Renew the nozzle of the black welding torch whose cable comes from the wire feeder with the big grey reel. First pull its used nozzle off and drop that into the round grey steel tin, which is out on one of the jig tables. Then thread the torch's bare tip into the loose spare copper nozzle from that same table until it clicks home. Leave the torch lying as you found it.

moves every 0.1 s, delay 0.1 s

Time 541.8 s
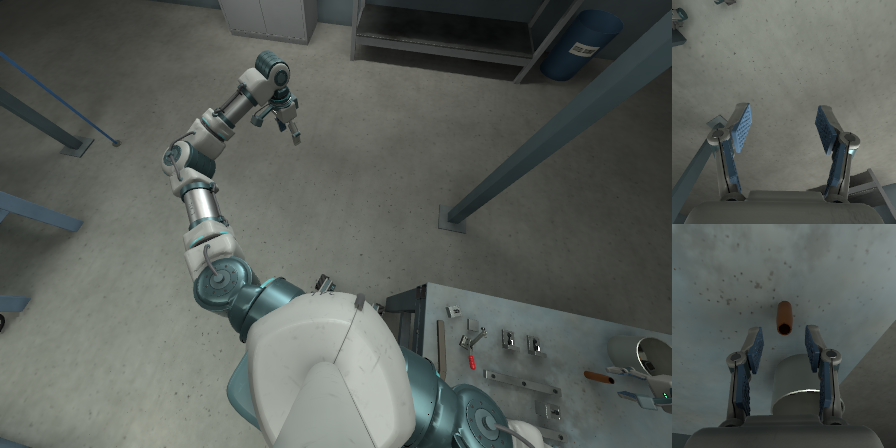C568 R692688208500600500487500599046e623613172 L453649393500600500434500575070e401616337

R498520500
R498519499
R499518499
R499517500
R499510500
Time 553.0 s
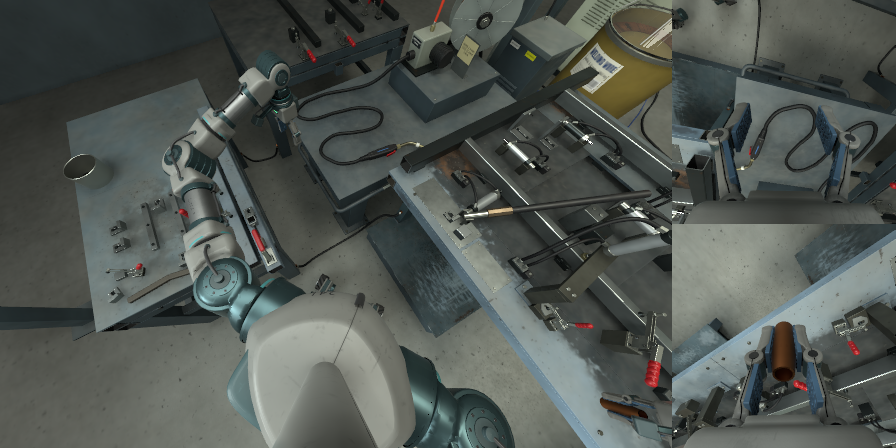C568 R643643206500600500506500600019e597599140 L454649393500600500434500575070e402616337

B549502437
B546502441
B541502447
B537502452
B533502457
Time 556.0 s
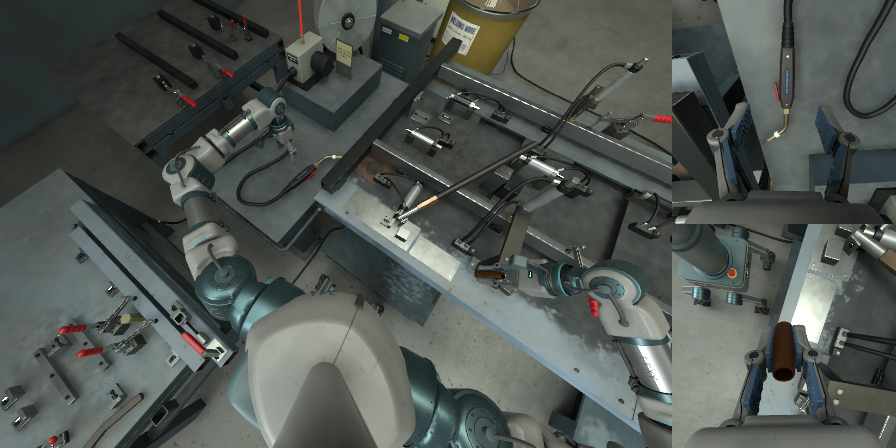C568 R589647280455587522533493594019e630616192 L445677397500600500431500572070e397626333

R467500545505505509500 L496516501
R467501545504505509500 L497516501501499500500
R468501545504505509500 L497515500
R468500544505505509500 L497515500
R467500544505505509500 L498516499
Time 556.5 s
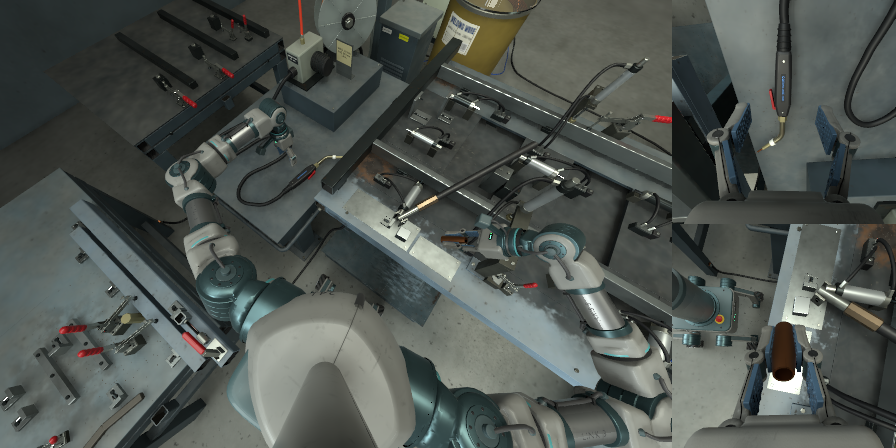C568 R571648304444577531541493591019e630625216 L443687398500600500430500571070e397629332

R468500544504505508500e491512542 L499516499
R469501545504505508500e489511541 L499516499500499500500
R469500545505505509500 L500516499
R469500544505505509500 L500515499e505504502
R469500544505505509500 L500515499
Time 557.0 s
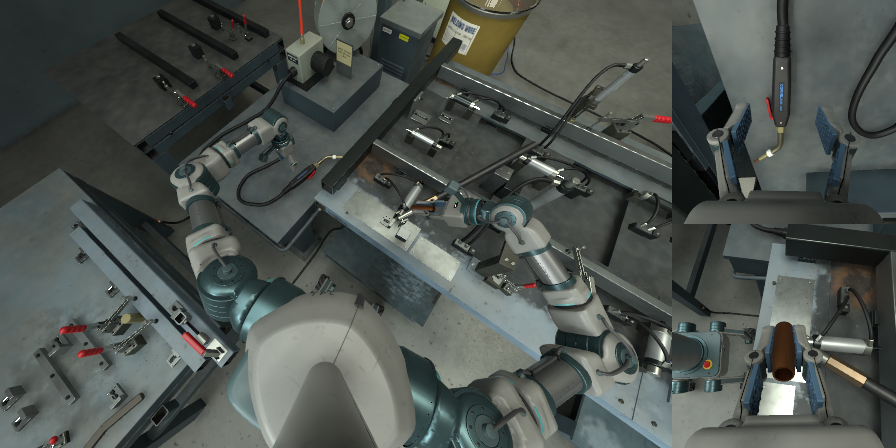C568 R553649328435565540549495587019e623631238 L442697398500600500429500571070e398632332

R468501544504506509500 L501515499
R468501544504506509500 L501516498
R469500544505505508500 L500516498
R469500545505505508500 L500515499
R471500541504505508500 L500514499
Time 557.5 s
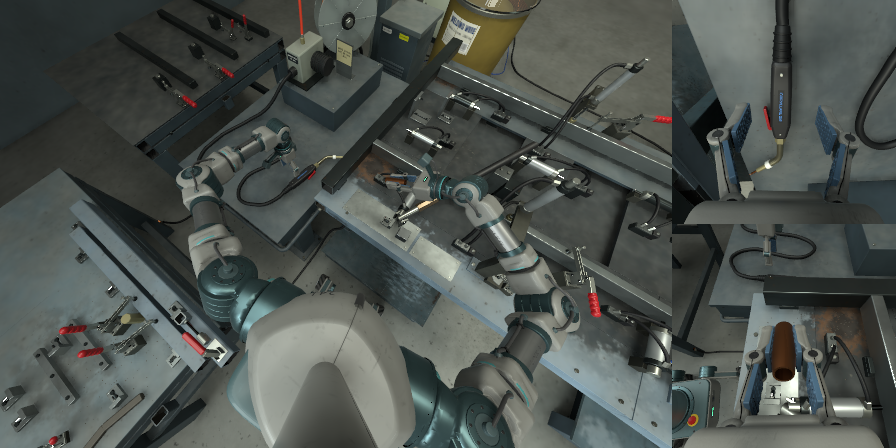C568 R536650352429551549557498582019e610639257 L442707398500600500429500571070e400635332

R483500525503504505500 L501508498
R495499508 L501501498
R501498499501501501500
hold
hold
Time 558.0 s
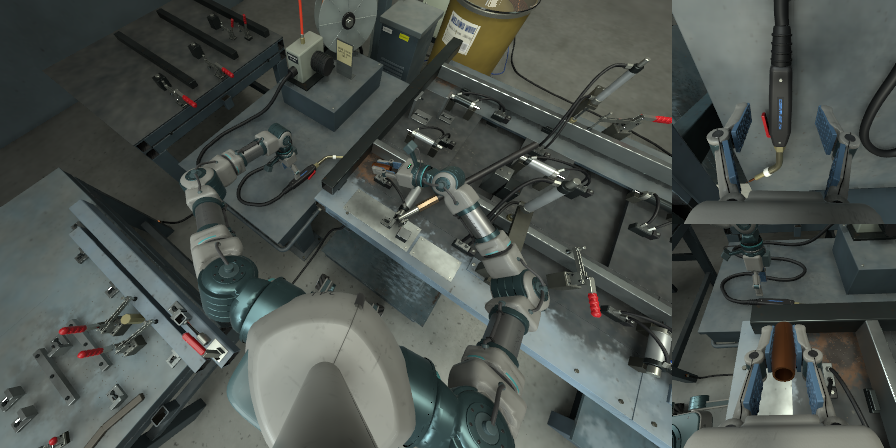C568 R530650362428545554560500580019e606641261 L443710398500600500429500571070e401636332

R501498499
hold
R501497498 L501498499
R502498498 L502498499
R502498499
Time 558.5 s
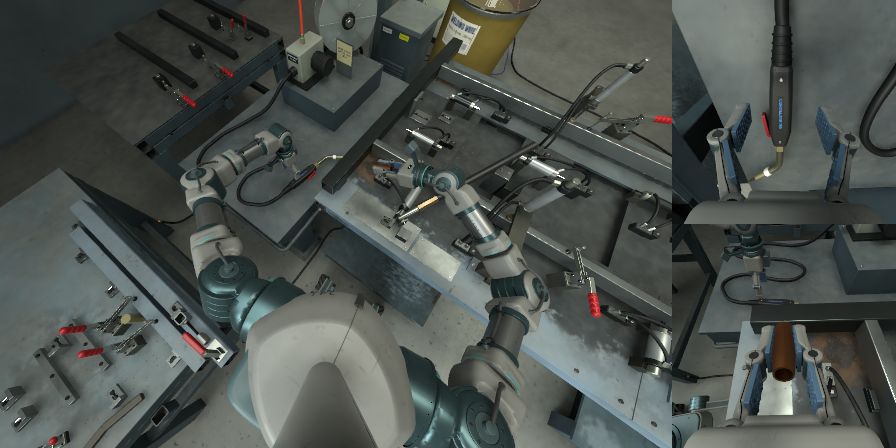C568 R530650362428544554560500580019e606641261 L443710398500600500429500571070e401636332

hold
hold
R500498498 L503518500
L505537501500499500500
L505541500
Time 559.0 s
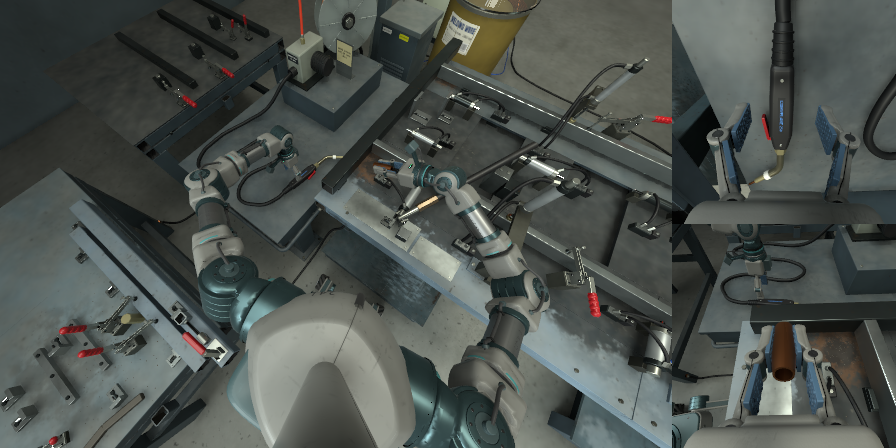C568 R530650362428545554560500580019e606641262 L444718399500600500429500570070e405640333

L503534500
L502527499
L501520498
L501510499
hold
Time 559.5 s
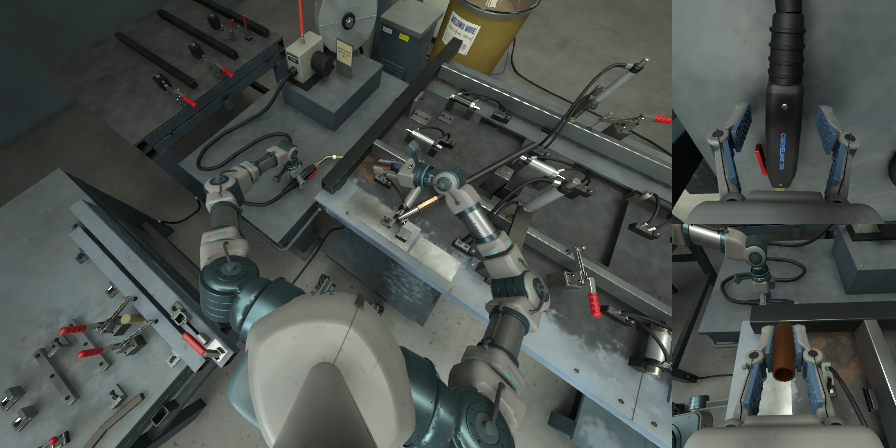C568 R530650362428544554560500580019e606641261 L445733399500600500428500570070e411647333

hold
hold
L500498498501500500460
L500498499500500500460
L500498499500500500460
L501497499500500500460
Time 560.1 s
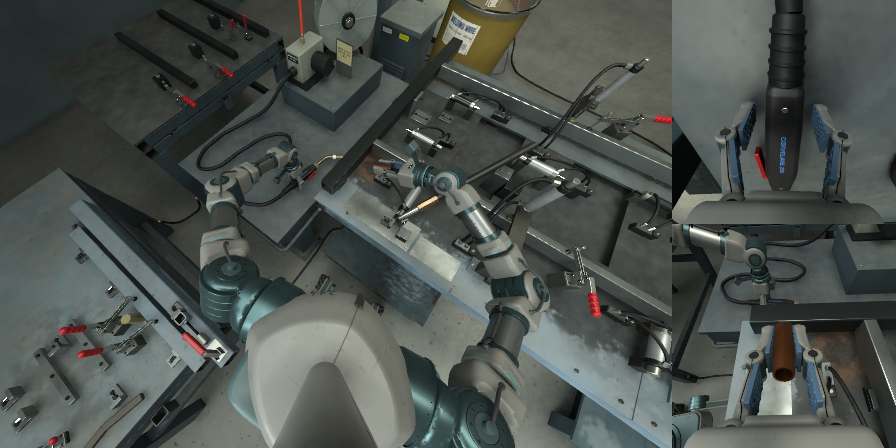C568 R530650362428544554560500580019e606641261 L445733399500600500429500570043e411647333

L500498498500500500464
hold
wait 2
R497500500 L499481497499500497500e494490502
R495502503 L498463496498501494500
R493502503 L498447496496501488500
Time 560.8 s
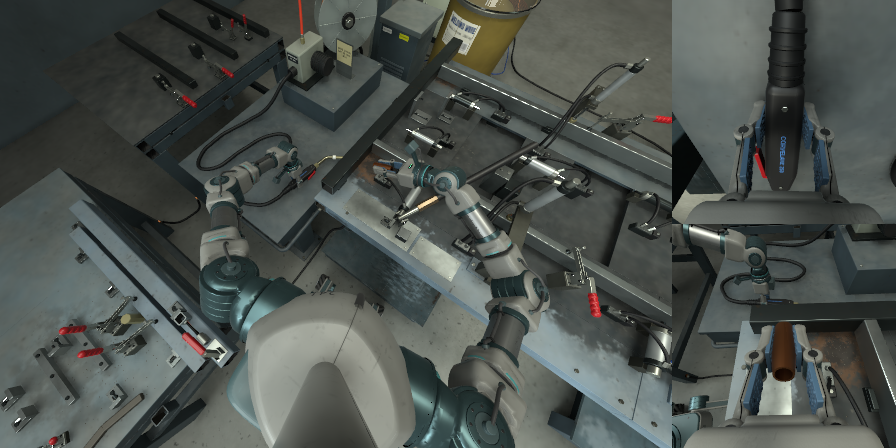C569 R529651362428545554560500580019e604641262 L445729398502600498429503570035e407643332

R494502502 L497439493494501484500
R494502502 L496436493493501483500
R494502503 L496438492493501484500
R495502503 L496444492493503485500
R495502503 L495449491493507487500
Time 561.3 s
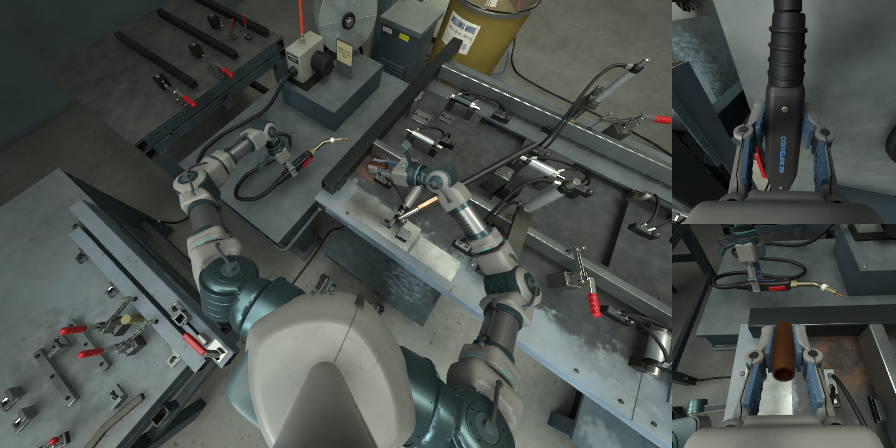C568 R526653365428545554560500580019e602642264 L443700394530595487436530571035e395634328

R494502503 L494462490495512491500
R494502502 L493476489498515496500
R494502502 L493486488499517498500
R494502503 L493489489500518499500
R494502503 L493491489500519500500
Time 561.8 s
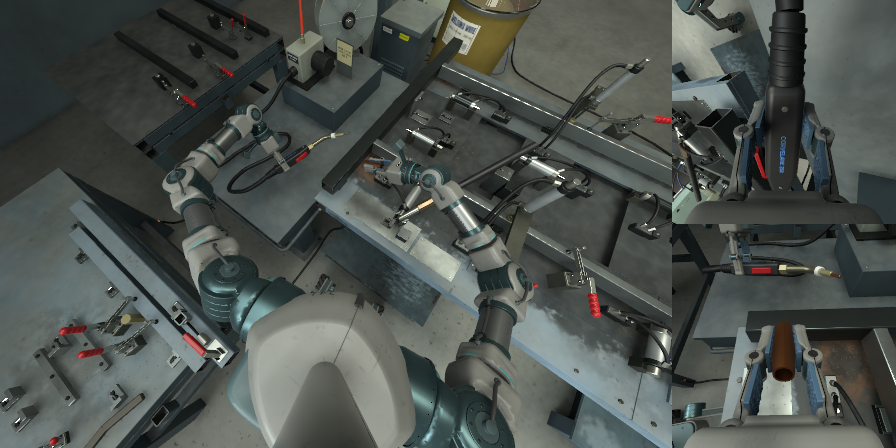C569 R523655367428545554560500580019e599643267 L439688389535589471460542582035e395631329

R494502503 L493492489501519500500e506497505
R494502503 L493493490501519500500e506497505
R494502502 L494492491501518499500e505498504
L497493493501512499500
R500498499
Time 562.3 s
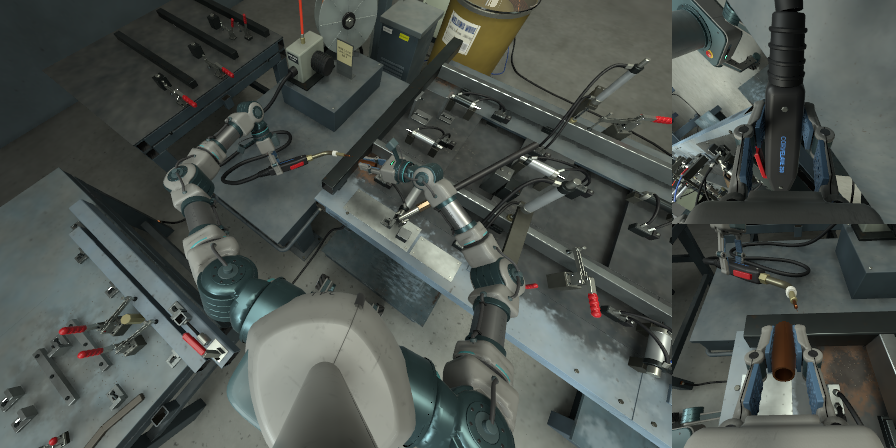C568 R519657370428545554560500580019e596643269 L436687384524589461488542590035e395630329

hold
hold
hold
hold
R494504503501500502500
R488509508502499503500
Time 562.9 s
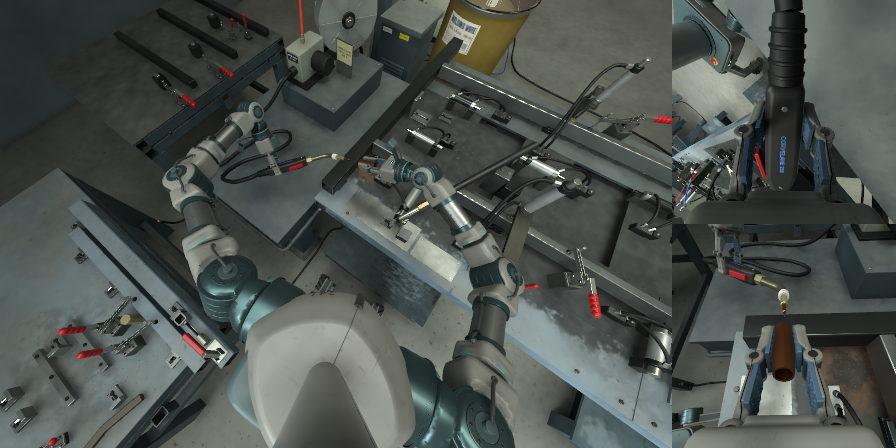C569 R519657370428544554560500580019e595644269 L435686384523589461489542590035e395630329

R486510509502499503500 L500496499
R487508508502500502500
R488506508
R488504507501500501500
R488504507
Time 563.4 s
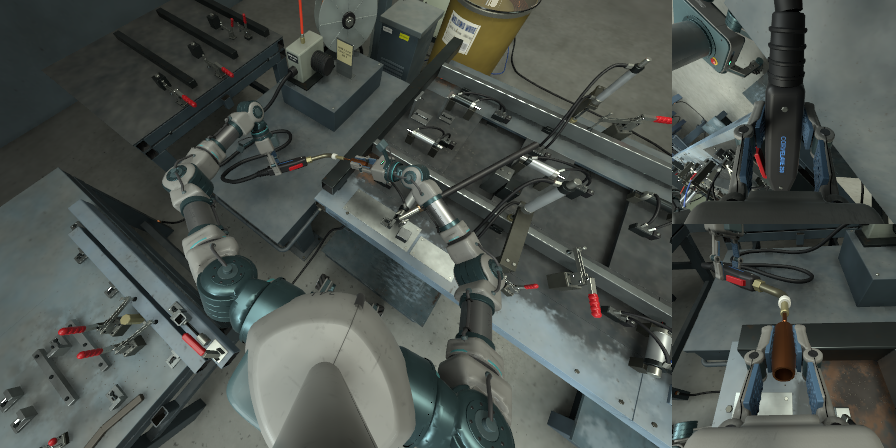C569 R512663376426540554559500581019e586648273 L435686384524589461489542590035e395630329

R489505506
R493502503
hold
hold
hold
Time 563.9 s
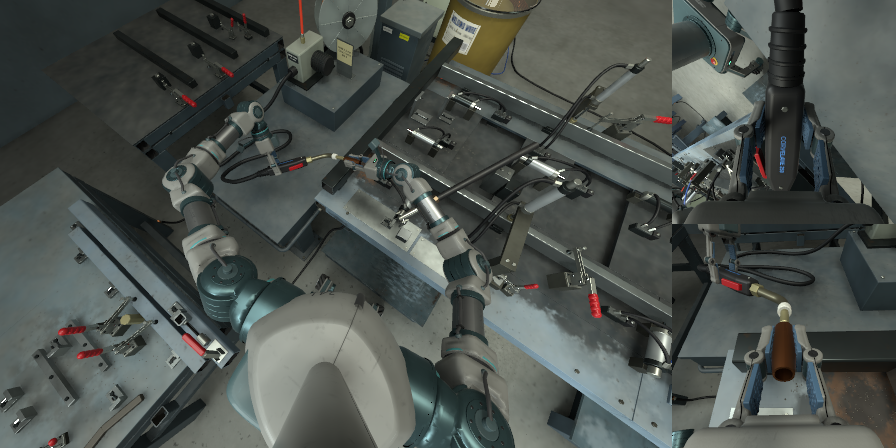C569 R508665379426540554559501581019e582648275 L436686384524589461489542590035e395630329

hold
hold
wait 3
R499498499
R496499501500500499500
R495500502
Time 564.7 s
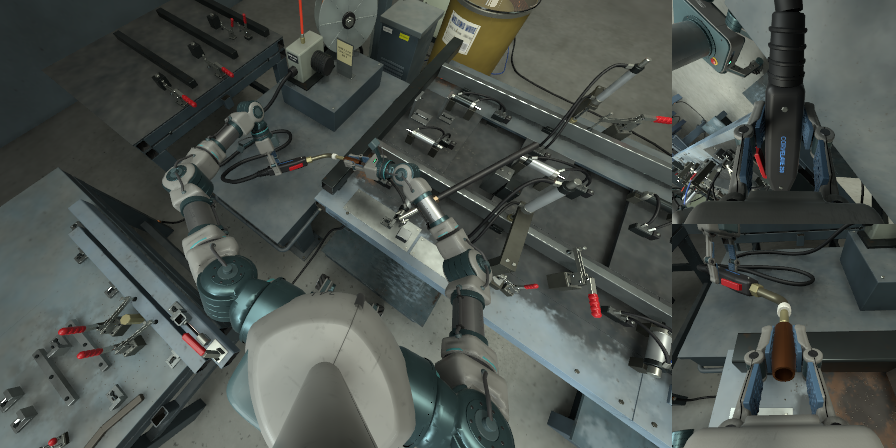C569 R507666379426540554559500581019e581648276 L436686384523589461489542590035e395630329

R494501502
R494501502
R495501502
R497500501
hold
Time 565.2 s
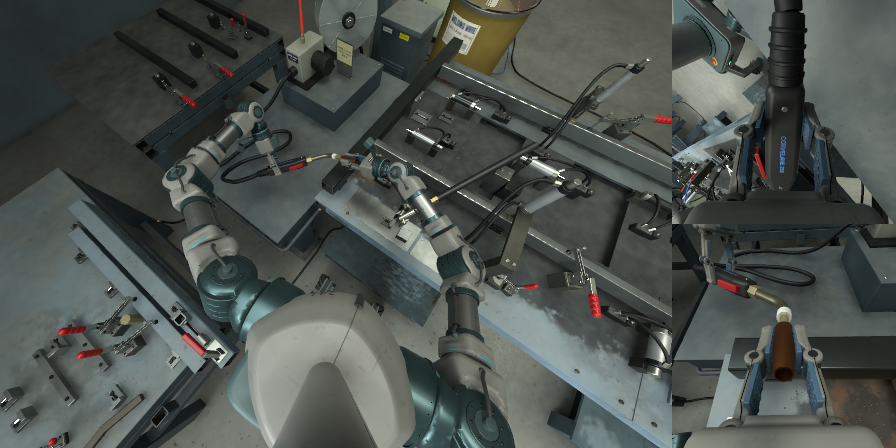C569 R504667381426540554559500581019e577648278 L436686384523589461489542590035e395630329

hold
hold
R497499500510495493500
R493501503522488484500
R492502504531483478500
R492502503535481475500
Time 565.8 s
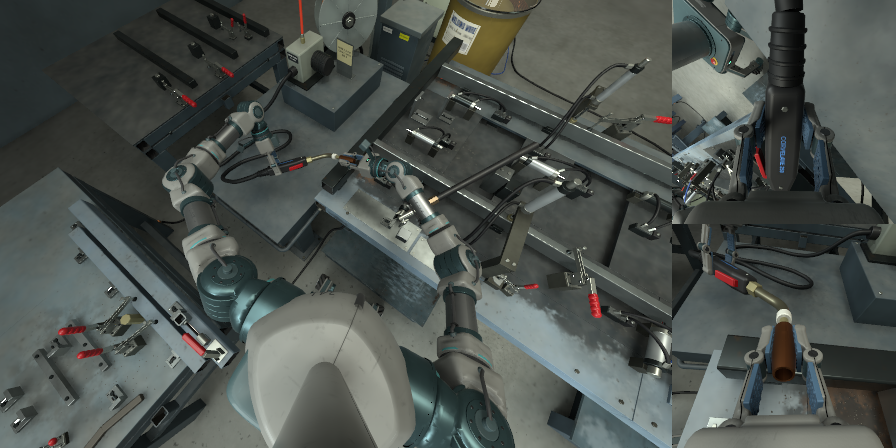C569 R502668383426540554547474584019e574648279 L435686384523589461488542590035e395630329

R492502502532482476500
R492501502525486482500
R494500500507496496500
R494500499489506509500
R494499498477512517500
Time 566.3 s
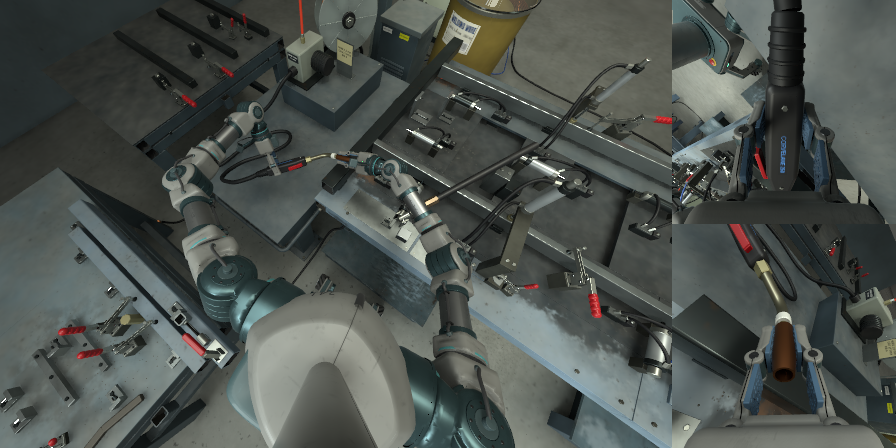C569 R500670385426540555523439576019e570649280 L435687384522589461487542590036e395630329

R494499498472515521500
R494499498467518524500
R494499498462520528500
R494499498461521529500
R494499497461521529500
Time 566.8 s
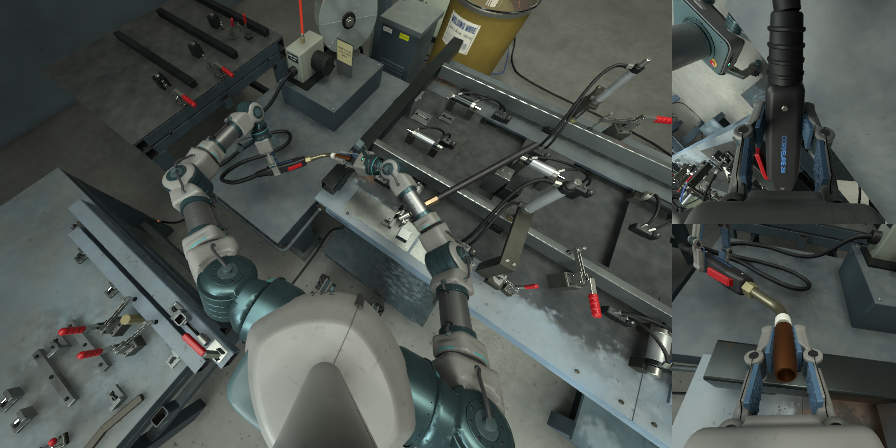C569 R499670386426540554560501580019e570647281 L435687384522590461487542590036e395630329

R494499497464519527500
R495499498468517524500
R495499498474514520500
R495499498480511515500
R495499498496502503500
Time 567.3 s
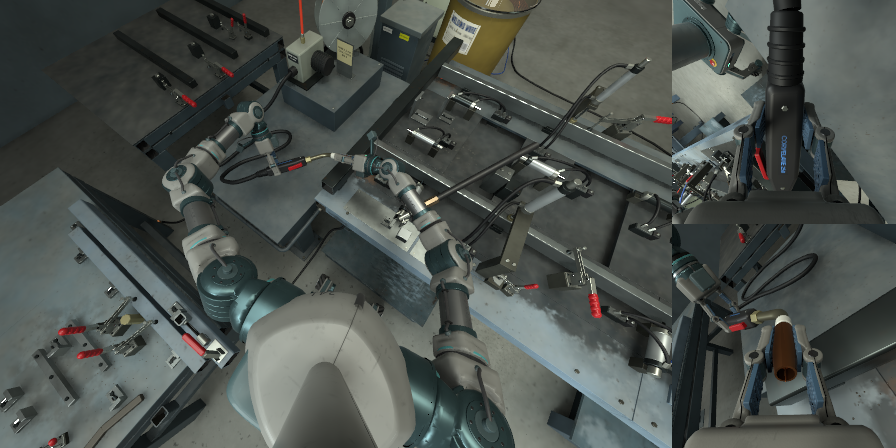C569 R499671386426540555565565540019e570646281 L435687384522590461487542590036e396630329

R495498497513492490500
R494499497525485481500
R494499497533481476500
R495499497538478473500
R495499497540477471500
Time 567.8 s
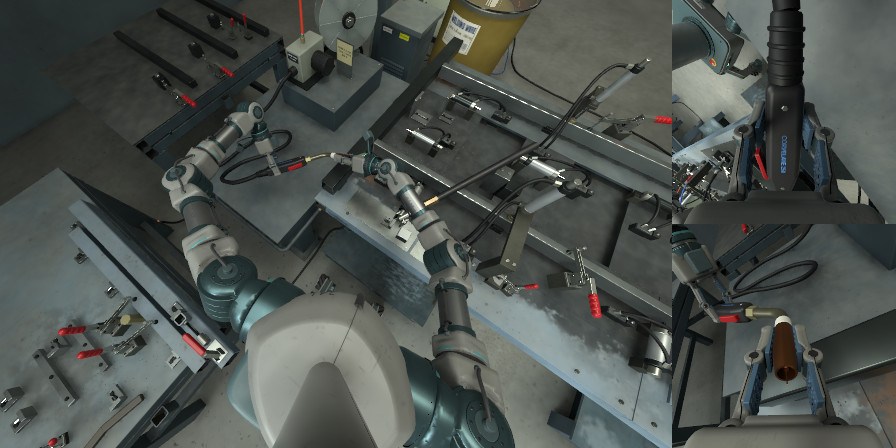C569 R498671387427540555567526570019e568647281 L435687384522590461487542590036e395630329

R495499497539478471500
R495499497536479473500
R495499498530482478500
R495499497524486482500
R495499497514492490500
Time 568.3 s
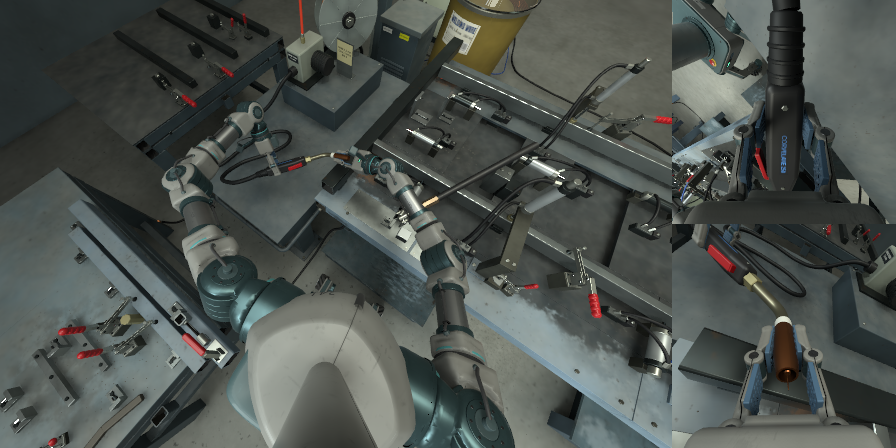C569 R498671387426540555529446579019e567648281 L435687384522590462487542590036e395630329

hold
R495499497501499499500
hold
hold
R499496494500499500500
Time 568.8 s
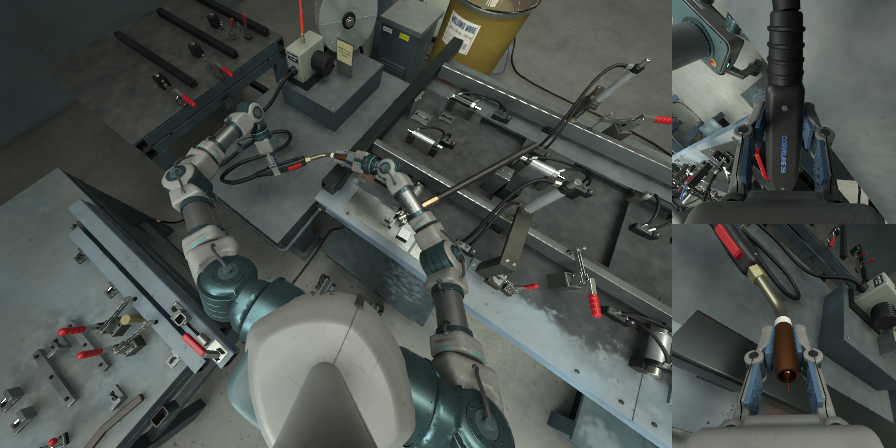C569 R498671387427540555525441577019e567648281 L435687384522590462487542590036e395629329

R502495491
R505494490
R506494491
R505495493
hold
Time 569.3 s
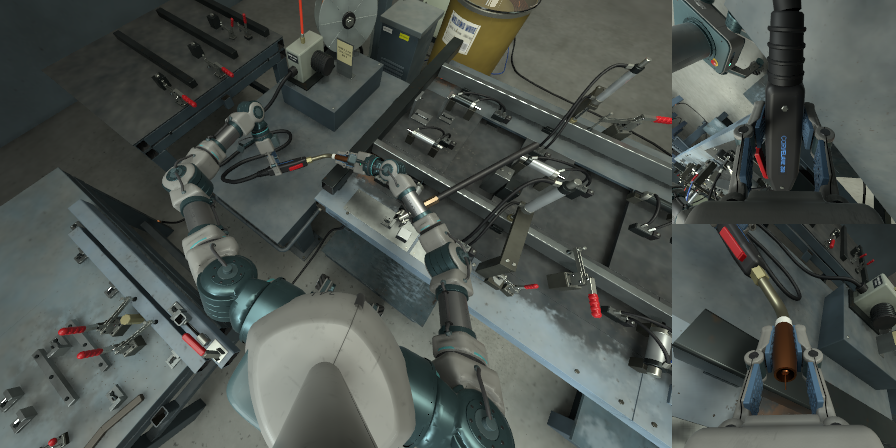C569 R499670385426540554525441577019e571649280 L436686384524589461490542590035e396630329

hold
hold
R502497497500500500531
hold
hold
R501497498
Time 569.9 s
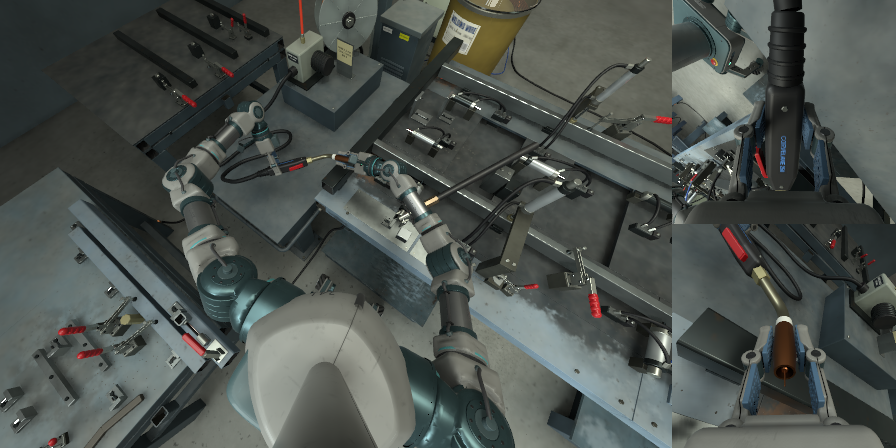C569 R500670384426540554525441577039e571649280 L436686384523589461489542590035e396630329

R501497498
hold
hold
hold
R507494493
R518488485
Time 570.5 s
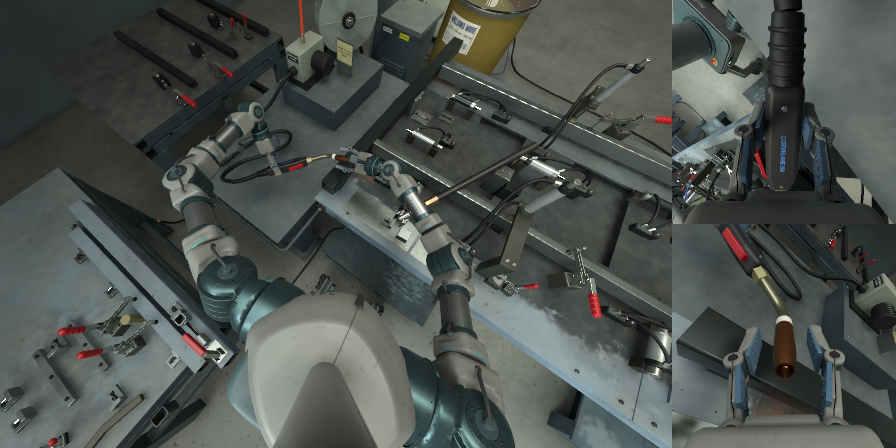C569 R500669384426540554525442577050e573649279 L436686384523589461489542590035e396630329

R528483478
R531481476
R531479476 L502495499501500499500
R530475476 L503496502501496499500
R530471476 L505497505501491499500
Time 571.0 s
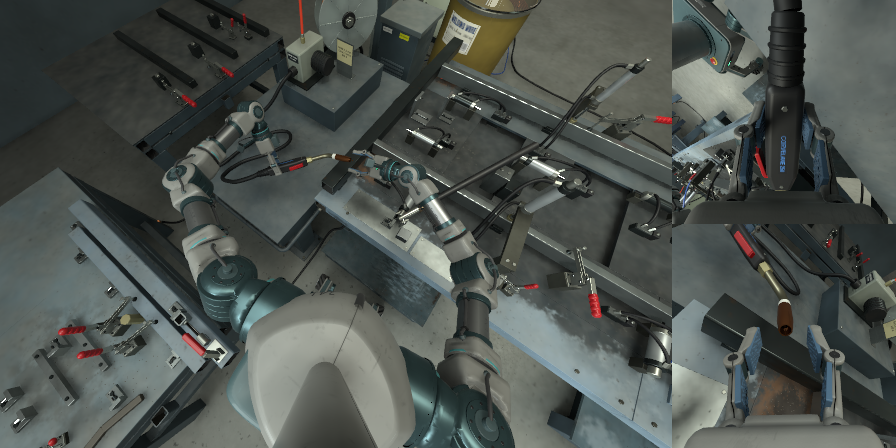C569 R514661374427540555525441577050e592647270 L436686384524589462487542590035e395630329

R529467477 L507498507501486499500
R528465478 L507498508501483499500
R528464478 L507498508501482499500
R522471482 L507499509501482500500
R511485490 L508501509501482501500
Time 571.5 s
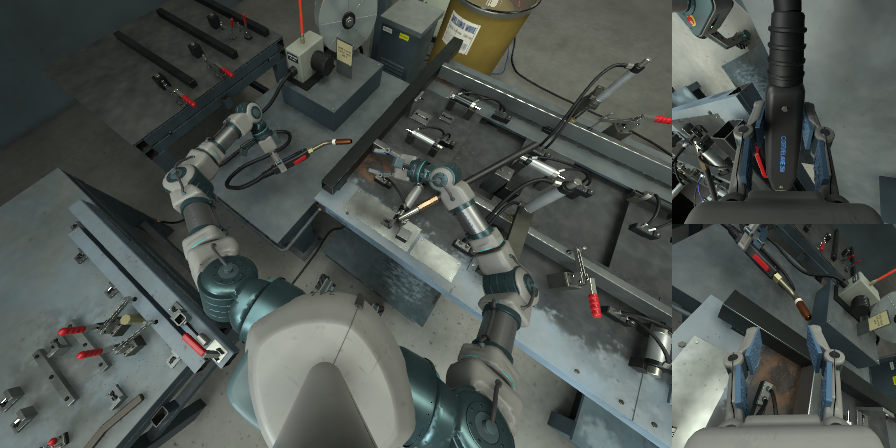C569 R530644363427540555525441577050e605640261 L439688389535589471460542582035e395631329

R503495496 L508508509502483502500
L507517509504485505500
L506529508506489510500
L505540507508495514500
L505547506508498517500e522515508
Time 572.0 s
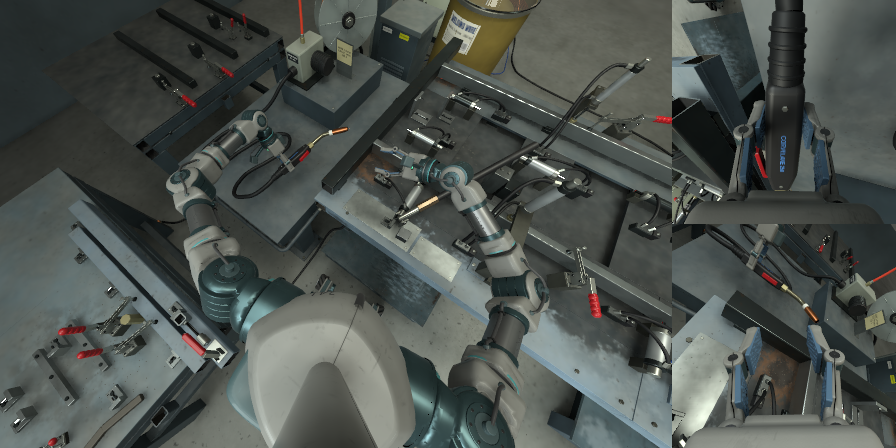C568 R531642362426540554525441577050e606640261 L443700395530594486435531570035e398636329

L504549506509499518500e525516509
L503545505509499516500e525518507
L503541503508500513500e525519506
L502531502506500509500e522515505
L501522500e517512503
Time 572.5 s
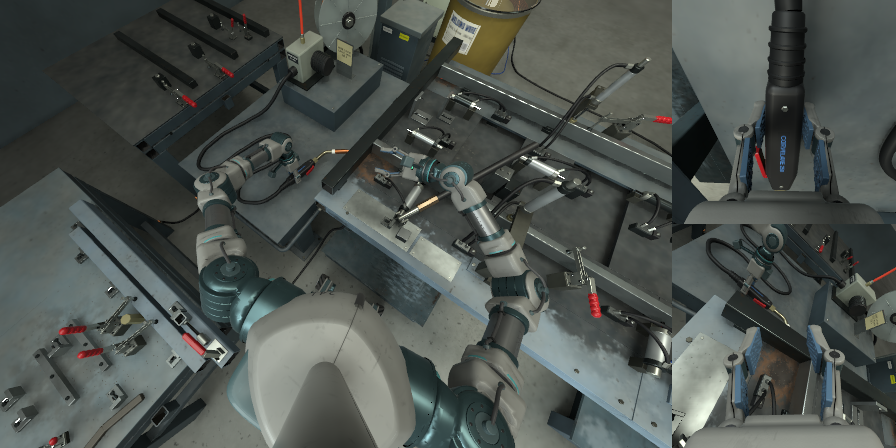C569 R531643362426540554525441577050e606640261 L445727398502600498429503570035e410644333

L500511499
L499502499
hold
hold
hold
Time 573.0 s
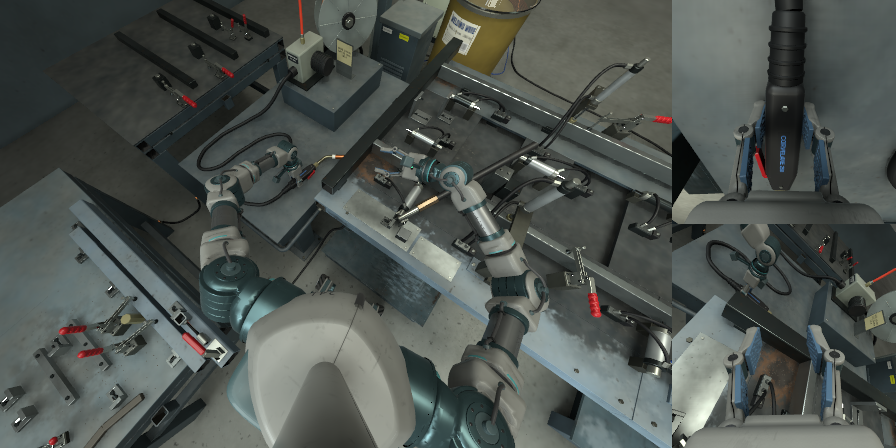C568 R531643362426540554525441577050e605640262 L444733399500600500429500570035e411646333

hold
hold
R500498499
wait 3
L500499498500501500534
hold
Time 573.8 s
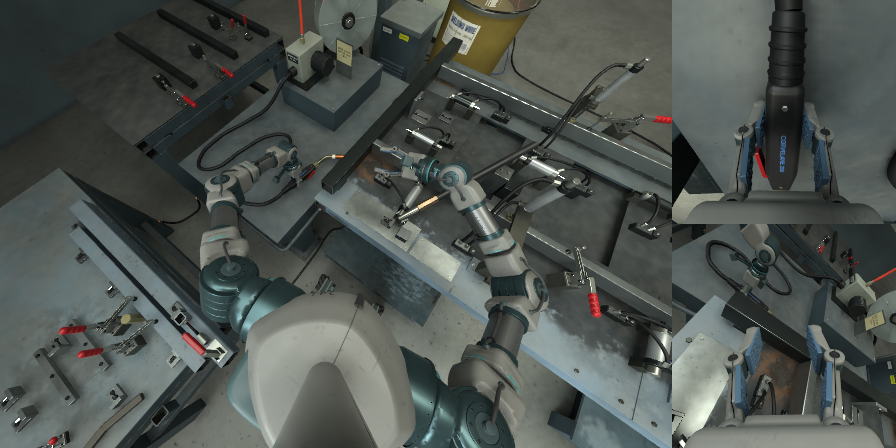C568 R530643362426540554525441577050e605640262 L444733399500600500429500570035e411646333

hold
hold
hold
hold
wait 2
L500488499
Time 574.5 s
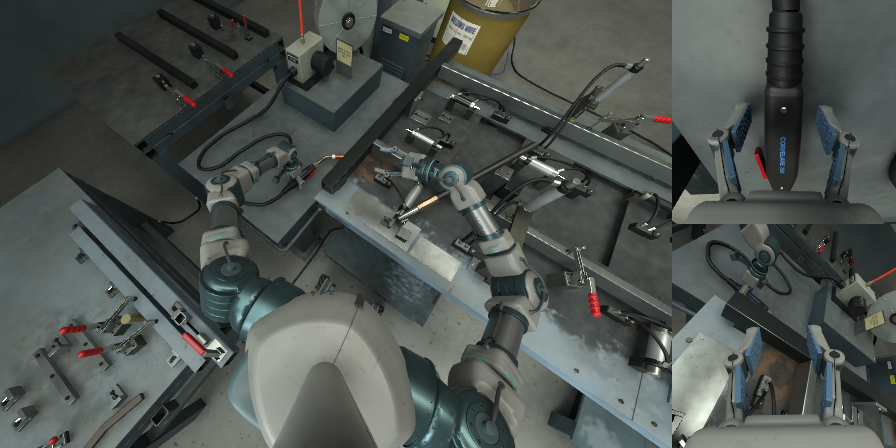C568 R530643362426540554525441577050e605640262 L444733399500600500429500571070e411646333

L500472499
R500498498 L500457499
L500449498
L500447498
L500446499
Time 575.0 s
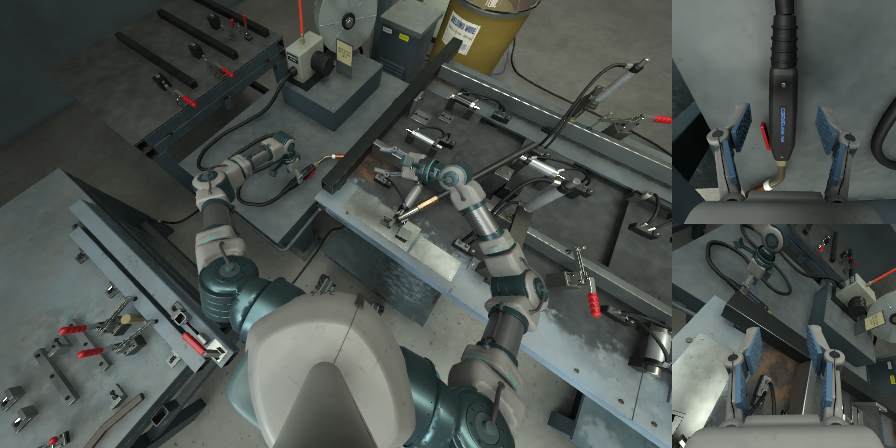C568 R530643362426540554524441577050e605640262 L444715399500600501429499571070e403638333

L500446499e494479504
L500447499
L500458499
L500478498
hold
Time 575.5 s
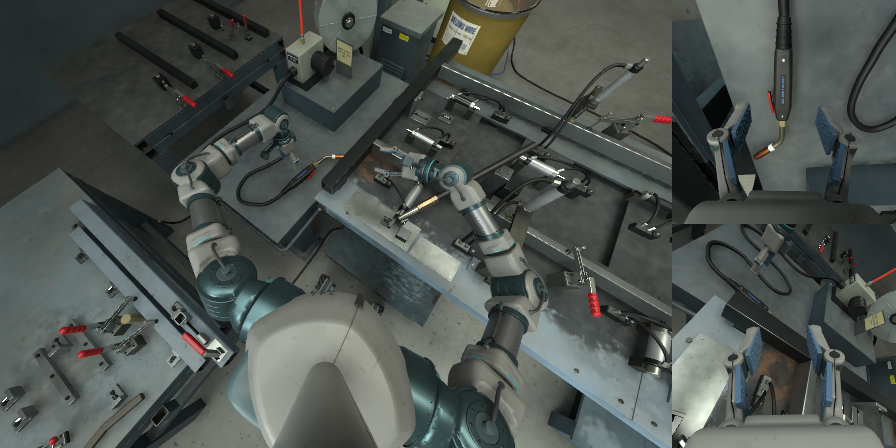C568 R530643362426540554525441577050e605640262 L444690399500600501429500571070e399629333

hold
hold
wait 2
L501498499
hold
hold
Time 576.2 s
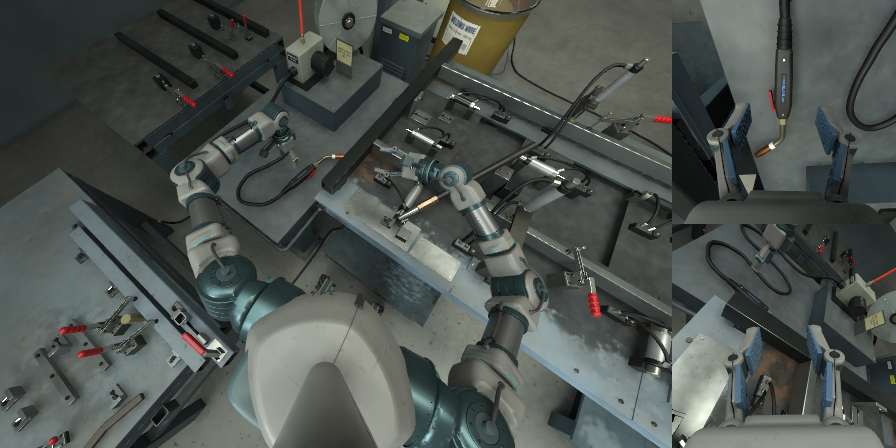C568 R530643362426540554525441577050e605640262 L445690399500600500429500571070e399629333

hold
hold
hold
hold
hold
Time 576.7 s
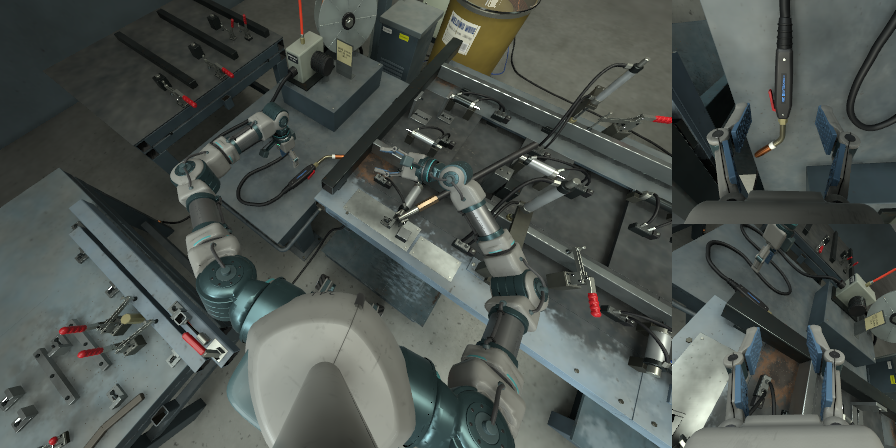C568 R530643362426540554525441577050e605640262 L445690399500600500429500571070e399629333

hold
hold
hold
hold
hold
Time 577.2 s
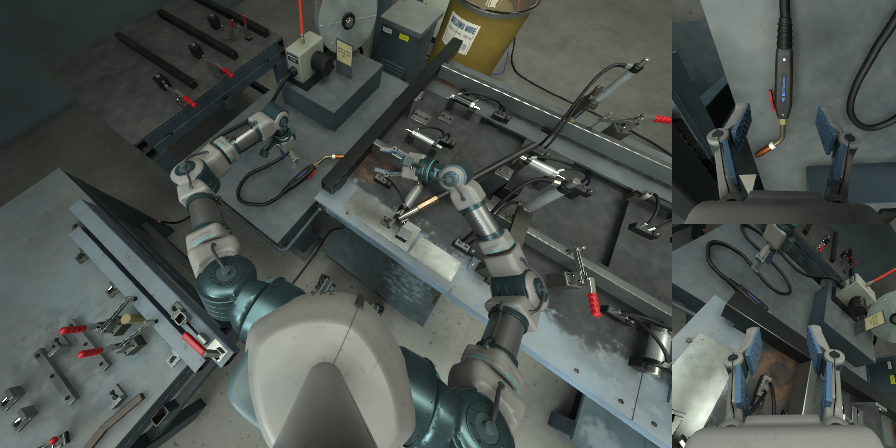C568 R530643362426540554525441577050e605640262 L445690399500600500429500571070e399629333

done
